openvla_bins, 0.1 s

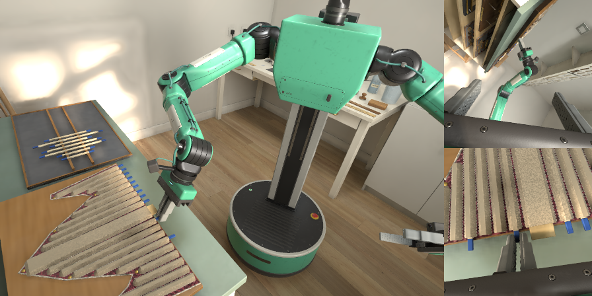R -166 185 713, -46 85 24, -61 -50 62, 7. L 425 214 629, -98 -12 18, -12 -37 -92, 110. Base. Camera 628, 8 -81 -57

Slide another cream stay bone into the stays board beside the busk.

128 128 128 128 127 129 0 128 128 128 128 128 128 255 128 128 128
